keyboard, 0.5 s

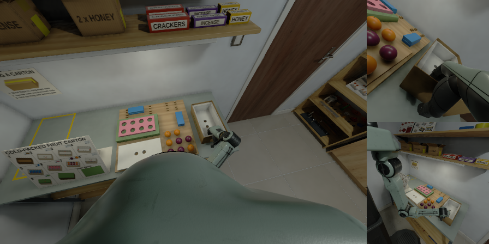R 211 827 388, 0 100 0, -24 0 97, 54, tips 19 17 149, 27 91 150, 5 91 150, -16 91 146. Base. Head -12 57. Camera 871, 0 84 54, 100 0 0

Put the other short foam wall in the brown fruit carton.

> x33 thumb 0 16 0 index 0 -11 0 middle 0 -11 0 ring 0 -11 0
